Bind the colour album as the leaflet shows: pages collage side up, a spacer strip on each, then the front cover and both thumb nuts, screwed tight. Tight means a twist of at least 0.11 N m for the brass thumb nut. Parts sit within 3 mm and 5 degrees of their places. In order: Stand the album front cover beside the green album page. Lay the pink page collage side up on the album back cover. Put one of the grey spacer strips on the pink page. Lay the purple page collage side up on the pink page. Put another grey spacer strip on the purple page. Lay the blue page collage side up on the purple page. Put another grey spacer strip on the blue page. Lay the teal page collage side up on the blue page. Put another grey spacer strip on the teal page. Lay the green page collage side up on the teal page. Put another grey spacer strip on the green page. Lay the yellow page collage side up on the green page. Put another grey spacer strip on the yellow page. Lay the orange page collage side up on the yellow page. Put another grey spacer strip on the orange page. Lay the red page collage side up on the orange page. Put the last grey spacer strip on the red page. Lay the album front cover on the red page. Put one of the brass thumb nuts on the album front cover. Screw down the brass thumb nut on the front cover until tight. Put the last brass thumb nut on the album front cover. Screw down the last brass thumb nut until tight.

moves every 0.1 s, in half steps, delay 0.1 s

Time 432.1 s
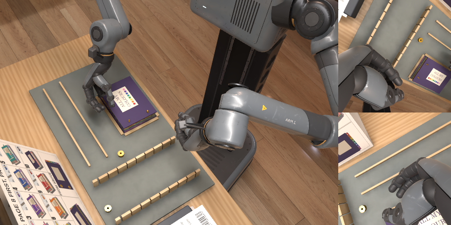C556 R464746420544561434420560502031t517523624i526571625m506571625r487540566e446659527 L519712386470536588505408539005t517464624i524442624m506442624r486442621e623693371

R503498495483480522500e506526517
R503498495483480522500e508524518 Le500496500
R503498495483478522500e510526519
R505498496483478522500e511530520
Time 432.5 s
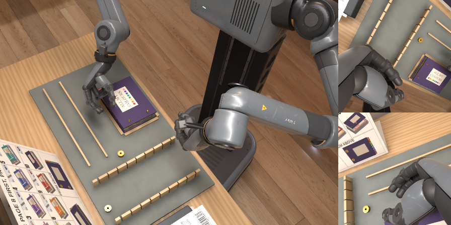C556 R464746419544561434412545483031t517523624i526571625m506571625r487540566e448665531 L519711386470536588505408539005t517464624i524442624m506442624r486442621e623693371

R505498496483480522500e511530520
R505498496483480522500e513532521
R503498495484478523500e516534525
R503498495484478523500e518538524
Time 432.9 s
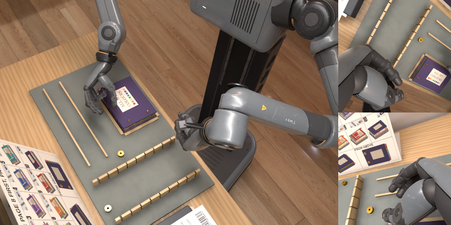C556 R465745418544560433410528466031t517523624i526571625m506571625r487540566e449670535 L519712386470536588505408539005t517464624i524442624m506442624r486442621e623693371

R505498496483480522500e521542523
R505498496484480521500e525544525
R503498495488478521500e526544524
R501500494493476521500e524540518
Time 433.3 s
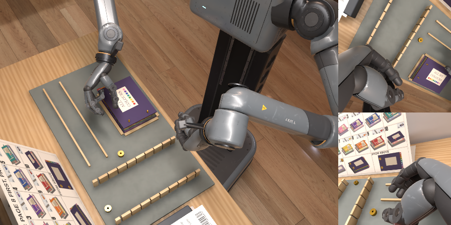C556 R466745417545560434415506448031t517523624i526571625m506571625r487540566e455680541 L519711386470536588505408539005t517464624i524442624m506442624r486442621e623693371

R502500492497474521500e516528509
R502500492500472521500
R502500492503472520500
R503500490504472518500
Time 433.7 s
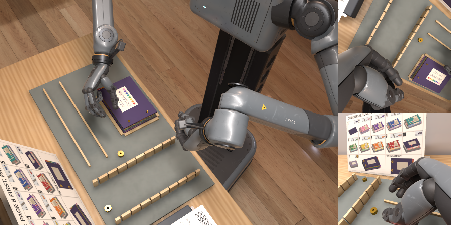C556 R467745416547566441425493434031t517523624i526571625m506571625r487540566e457684542 L519711386470536588505408539005t517464624i524442624m506442624r486442621e623693371

R503498490504470518500
R503496490503470520500
R502498492504472521500
R504500493505472519500
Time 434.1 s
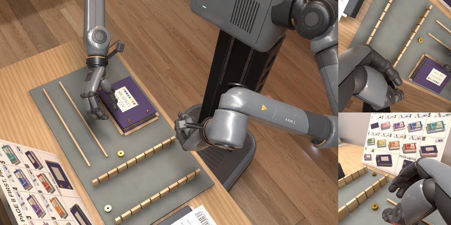C556 R467745414548574453443485419031t517523624i526571625m506571625r487540566e454683538 L519711386470536588505408539005t517464624i524442624m506442624r486442621e623693371

R504500493505472519500e481480473
R505500491504470521500e481480473
R503500490503470520500e482482471
R504500493503472520500e484484472
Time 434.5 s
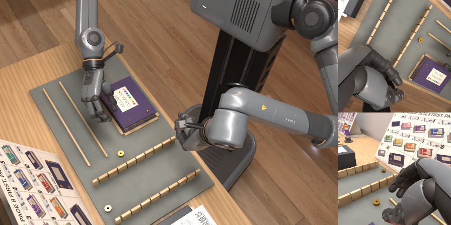C556 R468746413544583467468481407031t517523624i526571625m506571625r487540566e449678531 L519711386470536588505408539005t517464624i524442624m506442624r486442621e623693371

R504498493505472519500e485486473
R505498491505472519500e486488472
R505500491504472521500
R505502491504470521500
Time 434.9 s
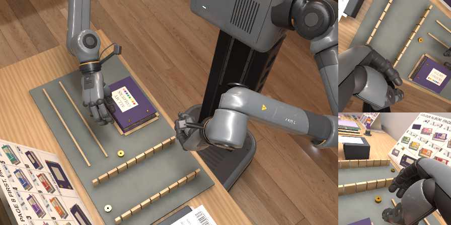C556 R469746412538589477488480403031t517523624i526571625m506571625r487540566e447676527 L519711386470536588505408539005t517464624i524442624m506442624r486442621e623693371

R504500493505470519500
R504500493504472518500
R505498491503472520500
R508500491504472521500
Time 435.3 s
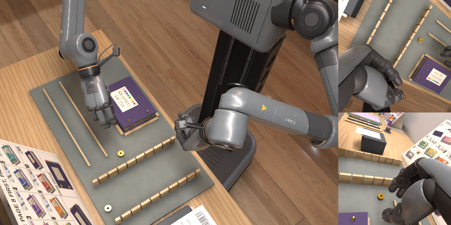C556 R469747410527596488515483403031t517523624i526571625m506571625r487540566e444674519 L519711386470536588505408539005t517464624i524442624m506442624r486442621e623693371

R508500491504472521500
R507500492505472519500e495504472
R506500494505472519500e497504473
R506500494503470520500e495500472
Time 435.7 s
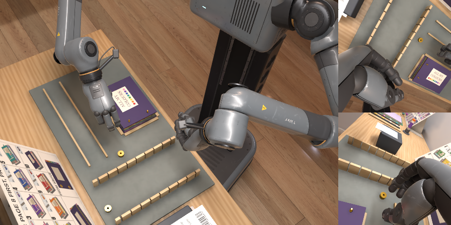C556 R470747409514599496537491408031t517523624i526571625m506571625r487540566e443674513 L519711386470536588505408539005t517464624i524442624m506442624r486442621e623693371

R507500492502470517500
R507502492503470515500
R504502489501468510500
R504504489502466505500
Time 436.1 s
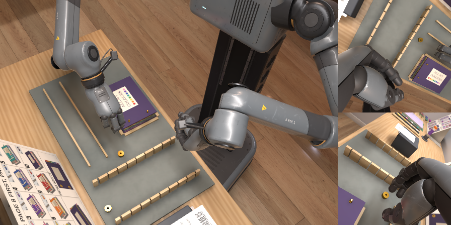C556 R471747407503600499556497417031t517523624i526571625m506571625r487540566e442674508 L519711386470536588505408539005t517464624i524442624m506442624r486442621e623693371

R504508489501466503500
R504508489500466500500
R506508490500466500500
R504508489500466500500
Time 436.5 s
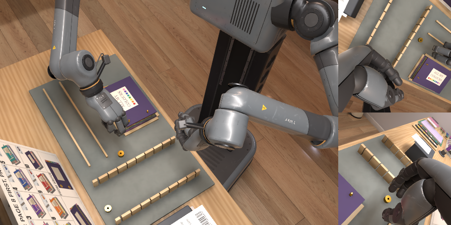C556 R472749405501600500577499436031t517523624i526571625m506571625r487540566e443679500 L519711386470536588505408539005t517464624i524442624m506442624r486442621e623693371

R505508487500464500500
R505506487500464500500
R506506490500466500500
R506506490500466500500
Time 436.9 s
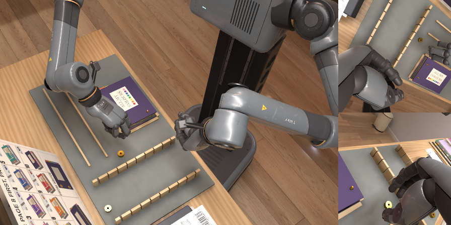C556 R473750402501600499590499457031t517523624i526571625m506571625r487540566e444682493 L519711386470536588505408539005t517464624i524442624m506442624r486442621e623693371

R504508489500466500500
R504508489502466501500
R504506489502464501500
R503506490500468500500
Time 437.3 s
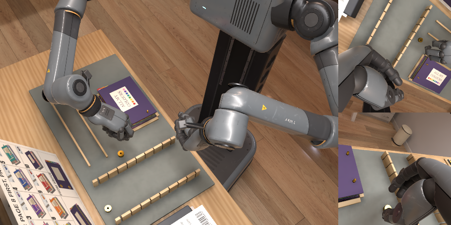C556 R474752400501600500598499481031t517523624i526571625m506571625r487540566e447684484 L519711386470536588505408539005t517464624i524442624m506442624r486442621e623693371

R503504495499482502500
hold
R500498500500500500500
hold
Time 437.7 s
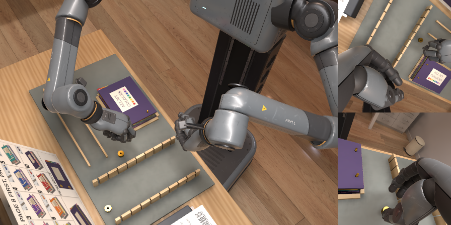C556 R474753399500600500600500496031t517523624i526571625m506571625r487540566e449684478 L519711386470536588505408539005t517464624i524442624m506442624r486442621e623693371

hold
R503502495500486500500
R503504490500470500500
R505506487500464500500
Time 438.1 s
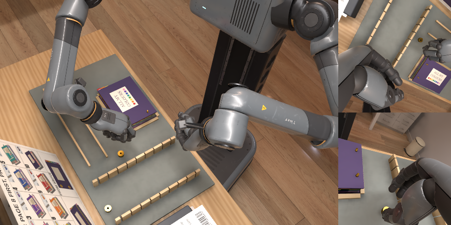C556 R474753398501600500600499503031t517523624i526571625m506571625r487540566e450684474 L519711386470536588505408539005t517464624i524442624m506442624r486442621e623693371

R505508487500464500500
R504508489499466502500
R503508490499466502500
R505508491500466500500
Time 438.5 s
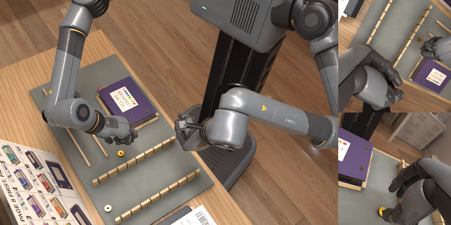C556 R475755395501600500596499530031t517523624i526571625m506571625r487540566e455684465 L519711386470536588505408539005t517464624i524442624m506442624r486442621e623693371

R506510490502470501500
R505518491502480501500
R504524493500488500500
R503528495
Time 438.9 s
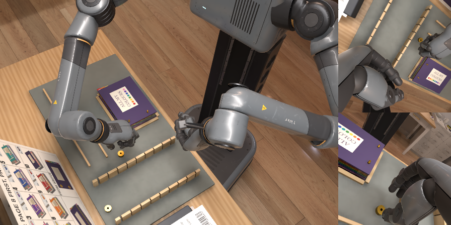C556 R476757393501600501589499546031t517523624i526571625m506571625r487540566e459685459 L519711386470536588505408539005t517464624i524442624m506442624r486442621e623693371

R505528496499498502500
R504522498
R503514499
R500508500
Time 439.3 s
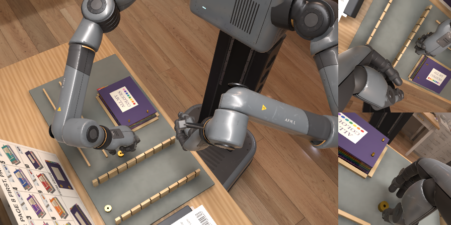C556 R477763392501600500587499549031t517523624i526571625m506571625r487540566e463687456 L519711386470536588505408539005t517464624i524442624m506442624r486442621e623693371

hold
hold
hold
R500502500
R500506500
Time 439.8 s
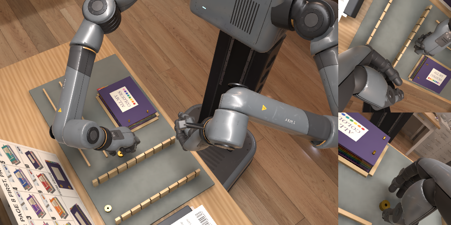C556 R477764392500600500587499549031t517523624i526571625m506571625r487540566e463688456 L519711386470536588505408539005t517464624i524442624m506442624r486442621e623693371

R500510500
R499512502
R500514500
R498514499
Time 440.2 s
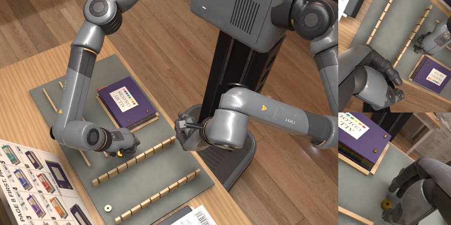C556 R477766392500600500587499549031t517523624i526571625m506571625r487540566e464689456 L519711386470536588505408539005t517464624i524442624m506442624r486442621e623693371

R498514499
R500514500
R500510500
R500506500
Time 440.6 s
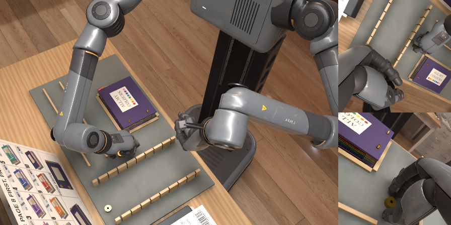C556 R477769392501600501587499549031t517523624i526571625m506571625r487540566e466690455 L519711386470536588505408539005t517464624i524442624m506442624r486442621e623693371

hold
hold
hold
Rt500507500i499494500m500495500
hold
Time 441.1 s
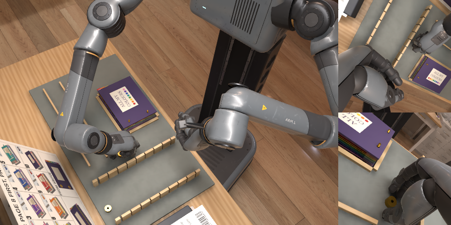C556 R477769392500600500587500549031t517523624i526570625m506570625r487540566e466690455 L519711386470536588505408539005t517464624i524442624m506442624r486442621e623693371

Rt500507500i499493500m500495500
Rt500507499i499492499m500495500
R499506502t500507499i499493499m500495500
Ri499494500m500495500
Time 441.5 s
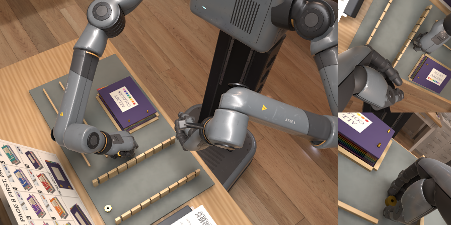C556 R476769392500600500587500549017t517528624i525561625m506562625r487540566e466690455 L519711386470536588505408539005t517464624i524442624m506442624r486442621e623693371

Rt500507499i500495500m500495500
Rt500502500i500501500m500495500
Ri500501499m500494499
Rt501508498i500496499m500498499
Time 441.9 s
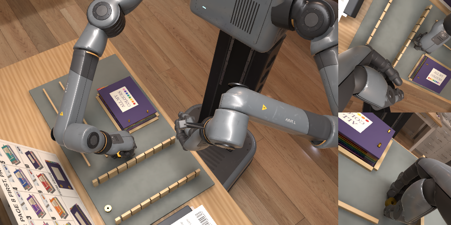C556 R476769392500600500587500549014t517528624i525560625m506557625r487540566e466690455 L519711386470536588505408539005t517464624i524442624m506442624r486442621e623693371

Rt501515496i499492498m500496497r500500498
Rt502522493i499489497m500494496r500500497
Rm500493496r500500497
Ri499492497m500493497r500500497
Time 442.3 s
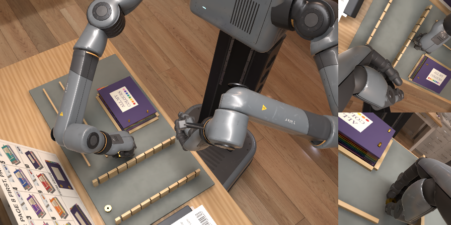C556 R476770392500600500587500549003t516536622i524555624m506556624r487540564e466690455 L519711386470536588505408539005t517464624i524442624m506442624r486442621e623693371

Rr500500497
Rr500500497
Rr500500497
Rt501508498i500496499m500497499r500500499
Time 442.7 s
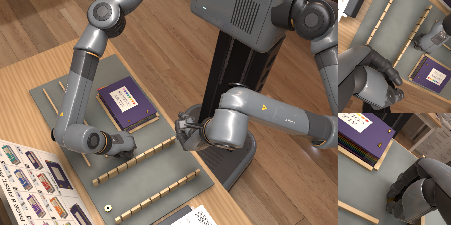C556 R476770392500600500587500549002t516536622i524555624m506556624r487540560e466690455 L519711386470536588505408539005t517464624i524442624m506442624r486442621e623693371

Rt500501500i500499500m500499500r500500502
Rt500499500i500501500m500501500
Rt500498500i500502500m500501500
Rt500498500i500503500m500502499
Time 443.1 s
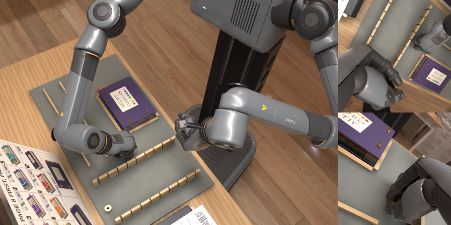C556 R477770392500600500587500549006t516535623i524556624m506558624r487540562e466690455 L519711386470536588505408539005t517464624i524442624m506442624r486442621e623693371

Rt500498500i500503500m500502499
Rt501490500i501513500m500510499r500500502
Rt501481500i502520500m500516500r500500503
Rt501476501i502522500m500515501r500500504
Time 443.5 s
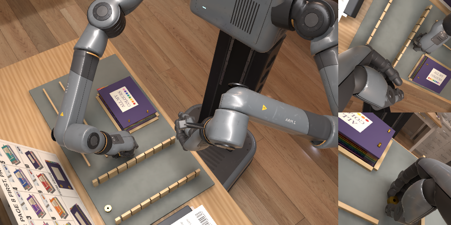C556 R477770392500600500587500549024t517527622i525566624m506568624r487540563e466690455 L519711386470536588505408539005t517464624i524442624m506442624r486442621e623693371

Rt501478500i502520499
Rt501484500i501514500
Ri500501501r500500501
Rt499502501i499494502
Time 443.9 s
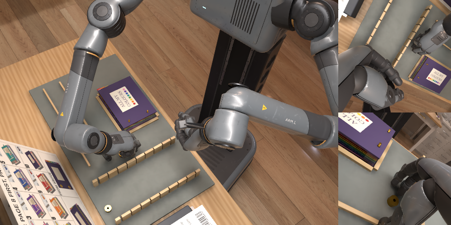C556 R476770392501600500587499549059t518505623i527586624m506576624r487540566e466690455 L519711386470536588505408539005t517464624i524442624m506442624r486442621e623693371

Rt499507501i499494501
Rt499511500
Rt500505500
Rt500504500i500496500
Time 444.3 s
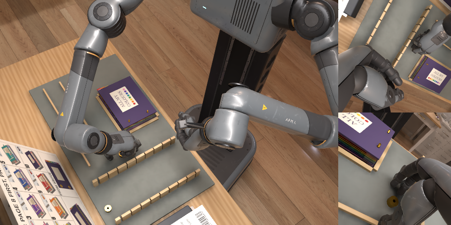C556 R477770392501600501587499549051t517513623i527583625m506577624r487540567e466690455 L519711386470536588505408539005t517464624i524442624m506442624r486442621e623693371

Rt500503500
hold
Rt500501500i500500499
Rt500505500i500498500m500498500r500500499
Rt501507500i500497500m500496500r500500497
hold
R500502500t501507499i500497500m500496499r500500497
R503502499501500498500t500507499i500496500m500497499r500500497
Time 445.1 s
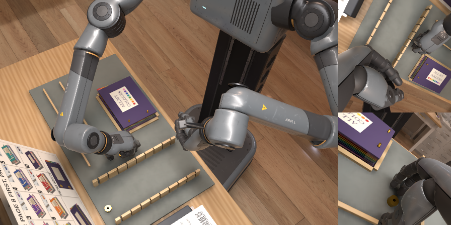C556 R476769392500600500587500549045t517516624i527582625m506574624r487540564e466690455 L519711386470536588505408539005t517464624i524442624m506442624r486442621e623693371

R504500500502500497500r500500497
R505500498502500497500t500505500i500496500m500498500r500500497
R505500498502500497500t500504500i500497500m500498500
Rt500504500i500497500m500498500r500501498
